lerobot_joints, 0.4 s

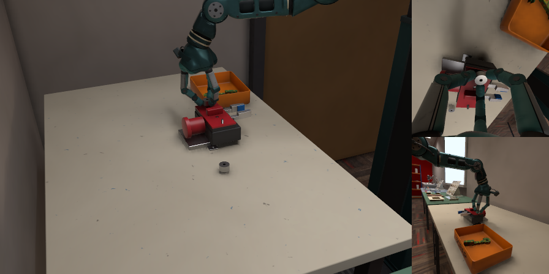R joints 16 22 65 4 -57 171, 512 -121 85, -17 2 -98, -97 15 17, 23, tips 0 -19 151, 18 10 151, -17 10 152. Torso joints 844. Base. Camera 782 850 535, -23 -84 -49, -96 28 -3
{"j1.pos": 16.1, "j2.pos": 21.9, "j3.pos": 64.7, "j4.pos": 4.2, "j5.pos": -56.8, "j6.pos": 171.3, "grip.pos": 16, "thumb_x.pos": 0.0, "thumb_y.pos": -19.0, "thumb_z.pos": 151.3, "index_x.pos": 18.1, "index_y.pos": 10.5, "index_z.pos": 151.3, "middle_x.pos": -17.3, "middle_y.pos": 10.0, "middle_z.pos": 151.9, "t1.pos": 844.2, "forward.pos": 0.0, "left.pos": 0.0, "turn_left.pos": 0.0}

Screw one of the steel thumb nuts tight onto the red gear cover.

{"j1.pos": 16.8, "j2.pos": 21.8, "j3.pos": 67.4, "j4.pos": 7.6, "j5.pos": -59.9, "j6.pos": 166.7, "grip.pos": 29, "thumb_x.pos": 0.0, "thumb_y.pos": -30.4, "thumb_z.pos": 151.8, "index_x.pos": 25.4, "index_y.pos": 15.2, "index_z.pos": 152.3, "middle_x.pos": -25.1, "middle_y.pos": 14.9, "middle_z.pos": 151.9, "t1.pos": 844.3, "forward.pos": 0.2, "left.pos": 0.0, "turn_left.pos": 0.0}
